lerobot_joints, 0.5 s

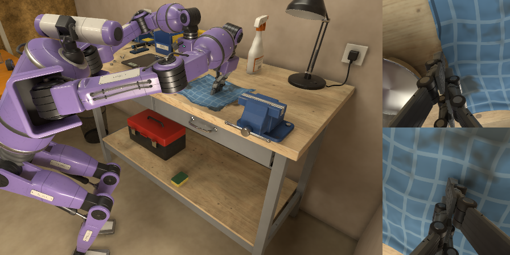R joints 136 32 -74 53 -73 98 10, 688 110 917, -15 15 -98, 68 -70 -21, 0. L joints 131 86 -72 106 107 -100 94, 581 228 945, 1 0 -100, 67 -74 1, 0. Torso joints 234. Camera 517 -917 1397, 5 83 -55, 100 -6 0
{"right_j1.pos": 136.0, "right_j2.pos": 31.7, "right_j3.pos": -73.6, "right_j4.pos": 53.2, "right_j5.pos": -73.0, "right_j6.pos": 97.9, "right_j7.pos": 9.6, "right_grip.pos": 0, "left_j1.pos": 130.7, "left_j2.pos": 86.0, "left_j3.pos": -71.6, "left_j4.pos": 106.1, "left_j5.pos": 106.6, "left_j6.pos": -99.8, "left_j7.pos": 93.9, "left_grip.pos": 0, "t1.pos": 234.2}

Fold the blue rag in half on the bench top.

{"right_j1.pos": 135.7, "right_j2.pos": 31.5, "right_j3.pos": -73.8, "right_j4.pos": 53.0, "right_j5.pos": -73.2, "right_j6.pos": 97.8, "right_j7.pos": 9.4, "right_grip.pos": 0, "left_j1.pos": 133.0, "left_j2.pos": 84.3, "left_j3.pos": -68.0, "left_j4.pos": 105.9, "left_j5.pos": 106.7, "left_j6.pos": -103.5, "left_j7.pos": 78.5, "left_grip.pos": 29, "t1.pos": 234.1}
